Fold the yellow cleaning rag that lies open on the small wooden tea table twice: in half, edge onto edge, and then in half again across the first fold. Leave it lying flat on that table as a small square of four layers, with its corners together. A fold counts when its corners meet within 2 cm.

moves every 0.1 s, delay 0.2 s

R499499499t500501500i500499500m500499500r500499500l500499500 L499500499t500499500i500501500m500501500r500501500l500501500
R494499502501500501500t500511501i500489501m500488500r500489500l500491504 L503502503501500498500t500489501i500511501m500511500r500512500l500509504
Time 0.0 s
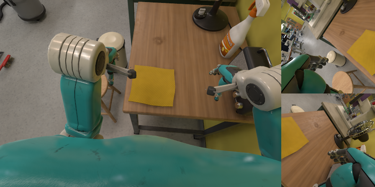C566 R550583295500600500509500600064t510492581i514569582m503570583r492570580l481569568e567575236 L483576303500600500491500400064t510508581i514431582m503430583r492430580l481431568e467582256

R485500507502501503500t500513503i500493502m500495501r500493500l500495503 L509505509501501495500t500487503i500507502m500505501r500508500l500505503e496499503
R475502513503501505500t500505500i500496500m500496500l500499501 L513511514502502492500t500495500i500504500m500504500r500504500l500501501e490500502
R467505518504502506500t500501499i500498499m500496499r500496500l501497501 L512518516503503490500t500499499i500502499m500504499r500503500l501503501e484501499
R465510520505502507500t500498499i500500499m500496500 L510523514503503489500t500502499i500500499m500504500e481501496
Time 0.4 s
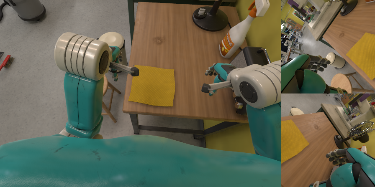C566 R546583298497600502509499600051t510502583i514562584m503563583r492562580l481563570e565576238 L486578306504600501490501400051t510498583i514438584m503437583r492438580l481437570e466582256

R469516519505502507500t500501500i500498500m500497500r500497500l500497501 L509525512502502489500t500499499i500502499m500504500l500503501e479500495
R479519514504502506500t501514500i500493501m500496500 L506525509502502491500t500486499i500507500m500504500e479499495
R489519509503501505500t502530495i500484499m500492499 L503522506502502492500t502470495i500516500m500508499e481499496
R496514504502500503500t500504500i500498500m500498500 L501515502502501495500t500502500i500499500m500499500l500501501e487499497
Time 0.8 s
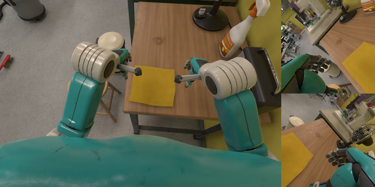C566 R533588306488599508513493599047t510502583i514560583m503559583r492559580l482560571e557580243 L491588312519598504487506401047t510497582i514440583m503441583r492441580l482440571e459582254

R499506501t499489500i500505499m500503500l500499501 L500506500i500495500m500497500
Ll500501500
Rl501500500
Lt500502500l500499500
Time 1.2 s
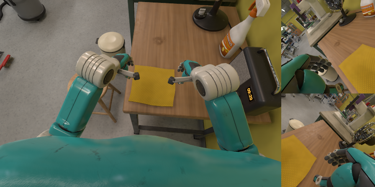C566 R531593308484598510513492599037t510510583i514556583m503557583r492559580l481560572e554581242 L492593314525597505487509401040t510493582i514443583m503442583r492441580l482441572e453582253

Ll501500500
hold
Rl499500500 Ll500499500
R500499498 L500499498l499499500
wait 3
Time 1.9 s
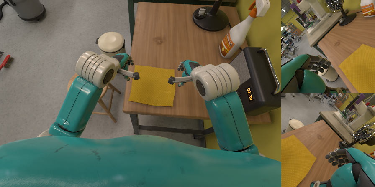C566 R531593308484598510513492599044t510504582i514558583m503558583r492559580l482560572e554581242 L492593314525597505487509401045t510497582i514442583m503441583r492441580l482440572e453582253

R499501499 L500501499
R499506499e497507500 L500506499e501506502
R500512499e496515500 L500512499e501514502
R500518499e497521501 L499519499e501520502
R500523499e497523500 L499523499e501522500
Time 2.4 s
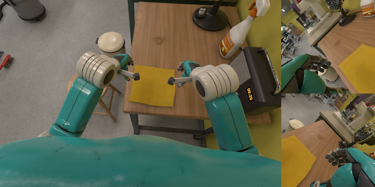C566 R531593308484598510513492599044t510504582i514558583m503558583r492559580l481560572e554582241 L492593314525597505487509401045t510497582i514442583m503441583r492441580l481440572e453583253

R500527499e497523498 L500527499e501523499
R500526499e498523498 L500526499e502522499
R500523499e498522500 L500523499e501522500
R500519499e498522502 L500519499e501521502
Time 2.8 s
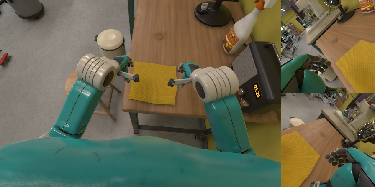C566 R531594307484598510513492599044t510504582i514558583m503558583r492559580l481560572e553582240 L491594313525597505487509401045t510497582i514442583m503441583r492441580l481440572e453582251

R500519499e499522502 L500519499e501521502
R499520499e499522501 L500520499499500500500e501522502
R499521499e498522501 L500521499e501522501
R500521499e498522501 L500520499e501522501
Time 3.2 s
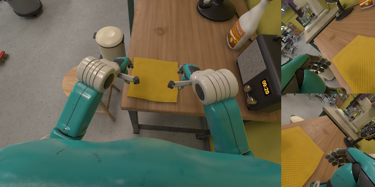C566 R531594306484598510513492599044t510504582i514558583m503558583r492559580l481560572e552582238 L491595312525597505487509401045t510497582i514442583m503441583r492441580l481440572e454583250

R500520499e499522501 L500520499e501522501
R500520499e499522501 L500521499e500522501
R500520499e498522501 L499520499e500522501
R500520499e498522501 L499520499e501522501
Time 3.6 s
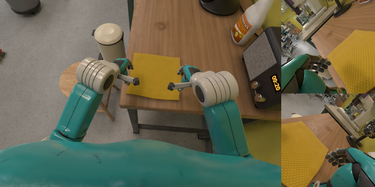C566 R531595305484598510513492599044t510504582i514558583m503558583r492559580l481560572e551582237 L491595311525597504487508401045t510497582i514442583m503441583r492441580l481440572e454583249

R499520499e498522501 L500520499e501522501
R500517499e498522503 L500517499e501522502
R500511499e498520504 L500511499501500500500e502520503
R500505499e498512503 L500505499e502511502
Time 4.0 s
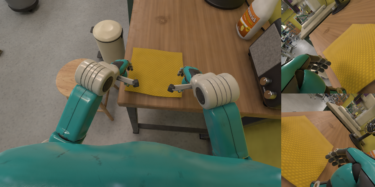C566 R531594304484598510513492599044t510504582i514558583m503558583r492559580l481560572e550583236 L491594310525597504487508401045t510497582i514442583m503441583r492441580l481440572e454583248

Re499503501
hold
hold
hold
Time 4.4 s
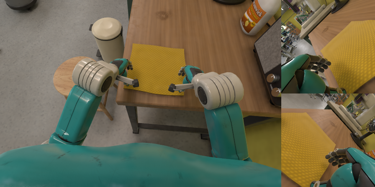C566 R531592303484598510513492599044t510504582i514558583m503558583r492559580l481560572e550583236 L491592309525597505487509401045t510497582i514442583m503441583r492441580l481440572e455583248

R502517497501501500500 L502517497500501499500e494500495
R503532495 L504532495
R503529495 L502529495
R501517497 L501516498
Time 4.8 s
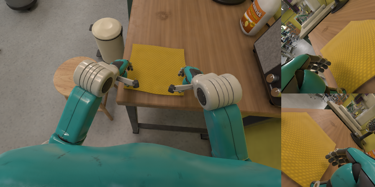C566 R531595303484598511514491599044t510504582i514558583m503558583r492559580l481560572e550583234 L492595308525597505486509401045t510497582i514442583m503441583r492441580l481440572e454583247

L500507500
R500506500t500499500
Rm500499500
Rt500498500 Lt499500500m500501500
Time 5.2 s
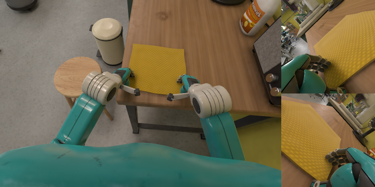C565 R532602303484598511514491599044t510505582i514558583m503559583r492559580l481560572e550583232 L492602308526596505486509401045t511496582i514442583m503441583r492441580l481440572e453583245

hold
R500504500 L501505499
R500503500 L501503499r499501500
R500502500t500506500i500494500m500495500r500495500l500494500 L501502500t499494500i500504500m500505500r499505500l500505500
Lr500505500
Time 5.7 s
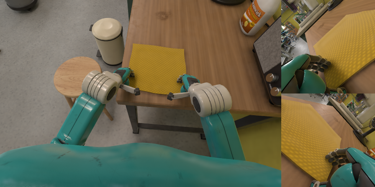C565 R532602303484598511514491599044t510504582i514558583m503558582r492559580l481560572e550583232 L492602308526597504486508401045t511497582i514442583m503442582r492441580l481440572e453583245

Rt500506500i500494500m500495500r500495500l500494500 Li500504500m500505500r500505500l500505500
Ri500495500m500495500r500495500l500494500 Li500505500m500505500r500505500l500505500
Rt499506500i500495500r500495500l500494500 Lt500494500i500505500m500505500r500505500l500505500
Rt499502500i500495500m500495500r500495500l500494500 Lt500493500i500505500m500505500r500505500l500505500
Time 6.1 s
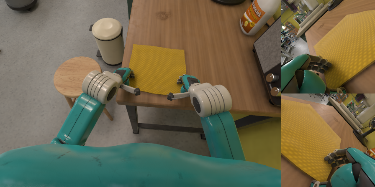C565 R532602303484598511514491599039t510504582i514552583m503554582r492554580l481553572e550583232 L492602308526597505486509401041t510496582i514446583m503445582r492444580l481446572e453583245

Ri500496500r500495500l500494500 L500502499i500506500m500505500r500505500l500505500
Ri500495500m500496500r500495500l500495500 Lt499494500i500506500m500505500l500505500
Ri500495500m500496500r500495500l501495500 Lt499494500i500506500r499505500l500505500
Ri500495500m499496500r500494500l501495500 Lt499500500i500506500m500505500l500505500
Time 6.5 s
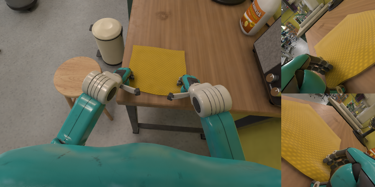C566 R532602303484598511514491599035t510504582i514546583m503550582r492549580l481545572e550583231 L492602308526597505486509401032t511493582i514453583m503449583r492448580l481453572e453583245

Ri500495500m499496500r500494500l500495500 Li500506499r500504500l501505500
Ri500495500m500496501r500494500l500495500 Li500507499m500505500r500504500l501505500
Ri500495500m500497501r500494500l500495500 Li500506500r500504500l500505500
Ri500494500m500496501r500494499l500495500 Lm499505500r500504500l500505500
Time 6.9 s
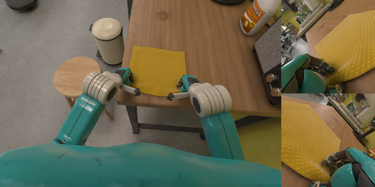C566 R532602303484598511514491599029t510503582i514539583m503545582r492543581l482538572e550583231 L492602308526596506486509401023t510491582i514461583m503454583r492452580l482460572e453583245

Ri500494499m500496500r500493499l500495500 Li500505500r500504501l500505500
Ri500493498m500496500r500494499l501495500 Li500506498m500505500l500505500
Ri500494498m500496500r500495500 Li500506498m500505500r500504500l501505500
Rm500497501r500495500 Lm500505500r499505500l501504500
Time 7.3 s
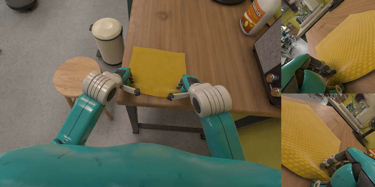C566 R532602303484598512514490599023t510505582i514534583m503541582r492538580l481533572e550583231 L492602308526596506486510401020t510492582i514466583m503457583r492455580l482465572e453583244

Rm500497501r500495500 Lm500505500r499505500
Rm500497501r500495500 Lm500505500r500504500
Rm500497501r500500499 Lm500505500r500505500
Rm500497501r500501500 Lm500505500
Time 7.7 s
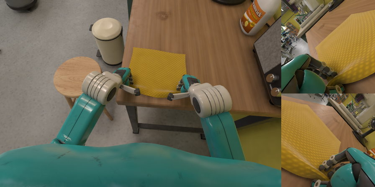C566 R532602303485598512514490599017t510506582i514529581m503535582r492532580l482530572e550583231 L492602308526596506486510401016t510492582i514471581m503461583r492459580l482470572e453583244

Ri500504501m500497501 L500503498i500498501m500505500r500504500
Rt501511500i500501501m500501501 Li500496501m500504500r500504501
Rt501521497i499496498m500499499r500499500 Lt500490500i500499501m500501500r500508501
Rt503530492i498488495m500497498 Lt501479497i499507497m500503499r500508501
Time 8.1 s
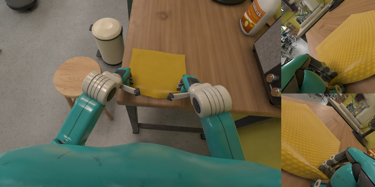C566 R532602302485598512514490599015t510506582i514531582m503531582r492531579l482530572e550583231 L492602308526596506486510401014t510492582i514470582m503466582r492464579l482470572e453583244

Rt503529489i498487493m500494498r500498499 Lt503471491i498512494m500505497r500503499
Rt503527489i498488493m500493498 Lt503472488i497514492m501508496r501503498
R499499496t503528488i498488492m501492497 L499501495t503473488m501507497
R499493490m501492497 L499494489r500501500
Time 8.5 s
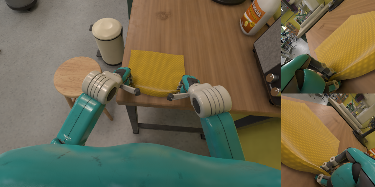C566 R532602302484598512514491599004t510516582i513527581m502531581r492530579l482530572e550583231 L492602308525597506486509401002t510482582i514472581m503470581r492470579l482470572e453583245

R497489481m501491496 L497489480t503473488m501505499
R496488471t503527488 L496487471t503473487m501506498
R496490469 L496490469t503472487r500501500
R496493474m501493497 L497494474m501507497
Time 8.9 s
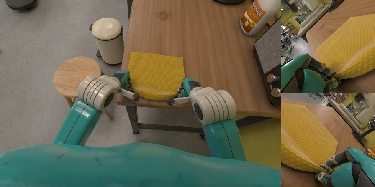C566 R531599297484598511514491599001t511518582i514529581m503529582r492529578l482530572e550582227 L491599302526597505486509401000t510481582i514471581m503472581r492471579l482470572e452583241

R497497484i497486492 L498497484m501507496
R499499493 L499499493
Lr500501500
R500500499500500501500t503528487m501492495
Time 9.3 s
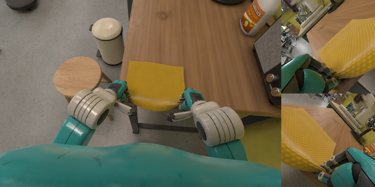C566 R530597288484598511514491599001t511518582i514529581m503529583r492529578l482530572e550581219 L490597294526597505486509401000t511481582i514471582m503473582r492472579l482470572e450582233

hold
hold
R500492503498499500500 L500492502498499500500r500501500
R501485509496499500500 L500485508496499499500
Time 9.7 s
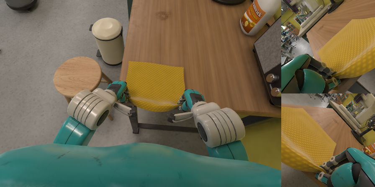C566 R530597288484598511514491599001t511518582i514528581m503528582r492529578l482530572e550580218 L490597294526597505486509401000t511481582i514471582m503473582r492473579l482470572e449582233

R501481520495499500500 L501482517495498499500
R501483529494498500500 L501483525493498499500r500501500
R502488534493498501500 L501488531492498499500e504496546
R502495536493498501500 L501496534493498499500e500492543
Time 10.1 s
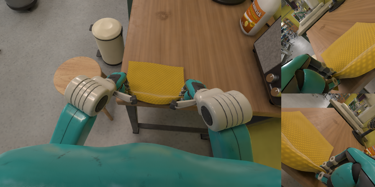C566 R530590296483599504512498599001t511518582i514528581m503528582r492529578l482530572e550583233 L491590300527596498488502401000t510481582i514471582m503473582r492474579l482470572e454583244

R501503536493498501500 L500504534493498499500
R501510535493498501500e502490536 L501510531493498498500e503491529
R502515531493498501500e507489530 L501514528493498498500e500491525
R503517526494498500500 L501517524494498499500e502492521
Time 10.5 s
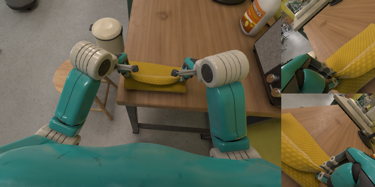C566 R531591310482598493509509599000t511518582i514528581m503528582r492529578l482530572e549580250 L491591314529595488491490401000t510481582i514471582m503473582r492474579l482470572e454580259

R502516519496499500500 L501516517495498499500e505494514
R501512513497499500500t503528488m501493496 L501512511497499500500t503473487m501506496e502494511
R501506507t501520493i499496498m500501499r500506502l497506502 L500506506499499500500t502481492i499505497m500498499r498493502l498494501
R501502504t500502499i501514502m499518502r499517503l497517502 L500502504t500499499i501485503m499481503r497481503l497483502
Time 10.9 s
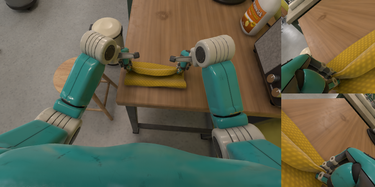C566 R532597318482597486507516598000t511518582i514528581m503528582r492529578l482530572e550577256 L492597321530594482493483402000t510481582i514471582m503473582r492474579l482470572e455578264

R500499503t499489500i500526502m500525501r498524502l499524500 L501499503t499512500i500475501m500474501r499473501l499475500
R500499503t499485500i500526500m501525500r500517500 L501498503t499516500i498476500m500477500r501477500
R500499502i499517499m501514498r501509499l502511498 L500498503r502488499
R501498502t500494500i499506499m500505499r501506499l502506499 L500499503r501494499l502495499
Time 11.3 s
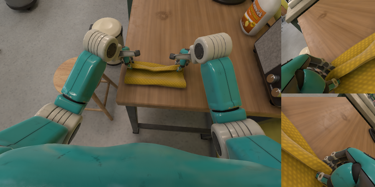C566 R532598321482597485507517598022t510515582i515546584m502547584r490548581l480549574e550576258 L492598323530594482494483402022t510485582i516453584m502452584r490453582l480450574e455576266

R501498503 L500499503t500502500m500498500r501498499l501497499
R501498503i500499500 L501498502
R500499502 L501498502
R500499502l500501499e503496506 L500499503
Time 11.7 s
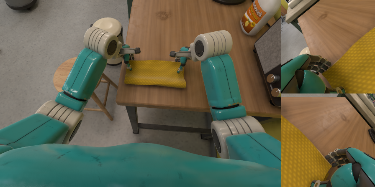C566 R532598323482597485507517598042t510505582i514557583m503556583r492556580l482558572e549575260 L492598325530594482494483402041t510495582i514443583m502444583r492444580l482443572e456576267

R500498503e506495506 L500499503
R501497504e505494508 L500497504e498494508
R502492509 L501492508e497489514
R502486513500498500500i500501500m500501500r500501500l500501500 L500484512500501500500t500505500i500495500m500494500r500494500l500496499e499487517
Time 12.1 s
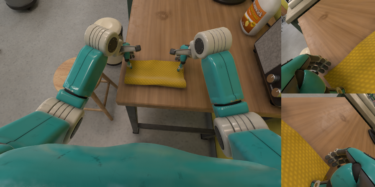C566 R532597324482597485507517598041t510505582i514556583m502556583r491557580l482557573e551574261 L493597327530594482493483402041t510495582i514443583m502444583r492444580l482442572e456575269

R500483508503487500500 L493472505502507501500t500510500i500491500m500490500r500489500l500492497
R499483499506475499500 L482464493505513502500i500491500r500491500
R498484492508469499500l499501500 L470466482507516502500
R497487488508468499500 L462475477507517502500
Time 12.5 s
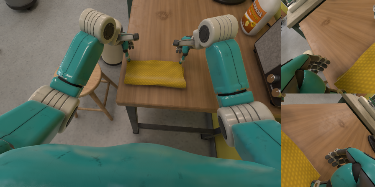C566 R533592328484598485495514599042t510505582i514557583m502557583r491557580l482558572e552571265 L491589330528594482487485402055t510501582i514437583m502437583r492436580l482436570e454571273

R495491485508467499500 L457484475507517503500
R495495484508467499500 L456489475507517503500
R495499483508468499500 L457493475506516502500
R495502483508468499500 L461495477505515502500
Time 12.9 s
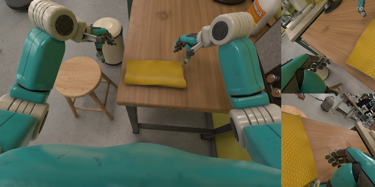C566 R531587323492599492445503584042t510505582i514557583m502557583r491557580l481558572e559570263 L472579320520597487462495408061t510505582i514433583m502434583r492434580l482434569e436569266

R496505483508467499500 L469497482504512502500
R497508485508468499500 L478498487503509502500
R498511488507470499500 L488499492
R498511491506472499500 L496499496501501500500
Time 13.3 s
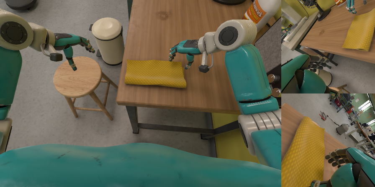C566 R530589317496600499416497554042t510505582i514557583m502557583r491557580l481558572e561570261 L460578313516598490447500415061t510505582i514433583m502434583r492434580l482434569e427567258

R500510494505477499500
R500507496504483500500 L501499499500500500500
R500504498503491500500
hold
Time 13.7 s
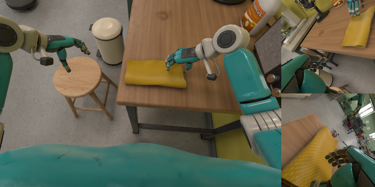C566 R529594314495600507402494518042t510505582i514557583m502557583r491557580l481558572e562569262 L458578312515598490445500417061t510505582i514433583m502434583r492434580l482434569e425566256

L500500499
hold
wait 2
R498509501500499500500
R496519503
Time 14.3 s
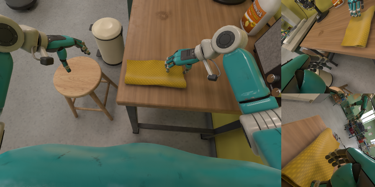C566 R529594314495600508401494515042t510505582i514557583m502557583r491557580l481558572e562569262 L457578312515598490445500417061t510505582i514433583m502434583r492434580l482434569e425566256

R497518503
R499512500t500505500i500495500m500495500r500495500l501496500
R500505499
R499502499i500495500m500495500r500495500
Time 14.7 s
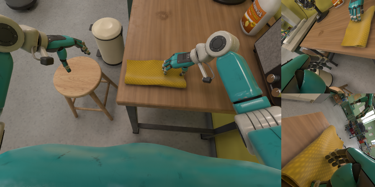C566 R528600316495600507401494514042t510505582i514557583m502557583r491557580l481558572e560570262 L458578312515598490445500417061t510505582i514433583m502434583r492434580l482434569e425566256

R497502500i500495500m500495500r500495500l500497499
R497502500i500495500m500495500r500495500l500497500
R497502499i500495500m500495500r500495500l500496500
R497502499t501500500i500495500m500495500r500495500l500495500
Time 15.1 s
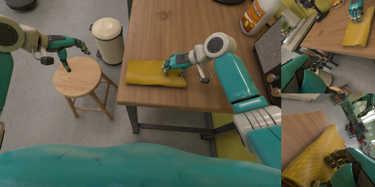C566 R527601316496600508401495514037t510505582i514552583m502552583r491551580l482553572e559570263 L458578312515598490445500417061t510505582i514433583m502434583r492434580l482434569e425566257

R497502499i500495500m500495500r500495500
R497502499t501501500i500495500m500495500r500495500l500496500
Ri500495500m500494500r500495500l500495500
R498502499t501502500i500495500m500494500r500495500
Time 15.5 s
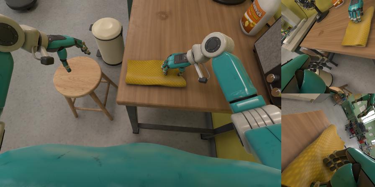C566 R526601317496600508401495514034t509502582i514546583m502545583r491544580l482547572e559570263 L458578312515598490445500417061t510505582i514433583m502434583r492434580l482434569e425566257

R498502499i500494500m500494500r500495500l500495500
R498502499i500494499m500494499r500495500l500495500
R498502499i500493499m500493499r500495500l500495500
R498502498m500493499r500495500l500495500
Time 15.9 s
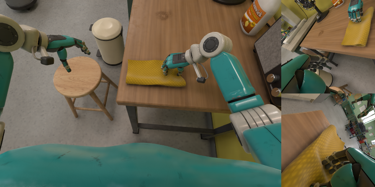C566 R525601317496600508401495514030t509501582i514541583m502541583r491539580l482543572e558570264 L458578312515598490445500417061t510505582i514433583m502434583r492434580l482434569e425566257

R498502498t500502500i500495500r500494500l500495500
R499500498i500495500m500494500r500494500l500495500
R498490499t501502500i500495499m500494499l500495500
R497481499i500495498m500494499l501495500
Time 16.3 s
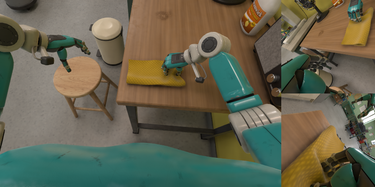C566 R524601317496600508401495514025t509500582i514536583m502535583r491532581l482536572e558570264 L458578312515598490445500417061t510505582i514433583m502434583r492434580l482434569e425566256

R497483499t501508501m501498499
Rt501519499i499493497m501496498
Rt502529494i498489494m501494496
Rt500509500i500501501m500499501
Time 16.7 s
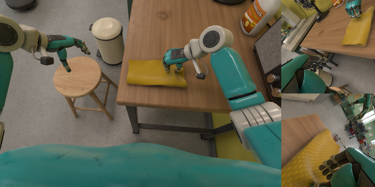C566 R523596317496600508401495514016t510503582i514529581m502529582r491528580l482531573e558569264 L458578312515598490445500417061t510505582i514433583m502434583r492434580l482434569e425566256

Rt499504501i501504502
R501499499t500494501i501515504m499518503r500516500l498510501
R502499498t500485500i502528502m500528501r499527501l499527500
R504499498i500523502r500527500l499526500
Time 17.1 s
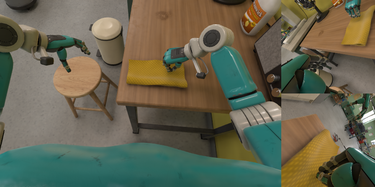C566 R523595317495600508401494514000t510519582i514528581m503527582r491528580l483530572e558569264 L458578312515598490445500417061t510505582i514433583m502434583r492434580l482434569e425566256

R506499498i499517499m500513499r501512499
R507499498m500507499r501506499l501507498
R507499498t500499500
R506500498500499500500
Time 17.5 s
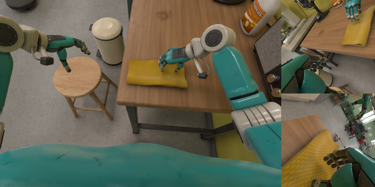C566 R524595316495600508401494514039t510505582i514554583m503554583r491555581l481557573e559569264 L458578312515598490445500417061t510505582i514433583m502434583r492434580l482434569e425566256

R506500498
R506500498
R506501498
R505503498
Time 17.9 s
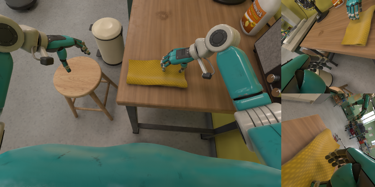C566 R527595316495600507401494513042t510505582i514557583m503557583r491557581l481558572e560569263 L458578312515598490445500417061t510505582i514433583m502434583r492434580l482434569e425566256

R504504498
R502506498
R501510499
R501512499
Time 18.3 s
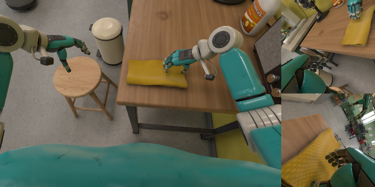C566 R528597316495600508401494513042t510505582i514557583m503557583r491557581l481558572e561569263 L458578312515598490445500417061t510505582i514433583m502434583r492434580l482434569e425566256

R501511499
R500508498
hold
hold
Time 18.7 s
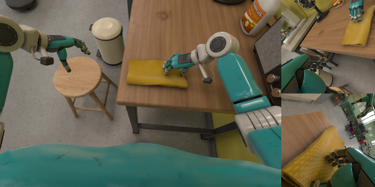C566 R529601316495600508401494514042t510505582i514557583m503557583r491557581l481558572e560570262 L458578312515598490445500417061t510505582i514433583m502434583r492434580l482434569e425566256

hold
R500504499t501506500i500495500m500495500r500495500l500494500
R499505499 L501499499
R498505499i500495500m500495500l500494500
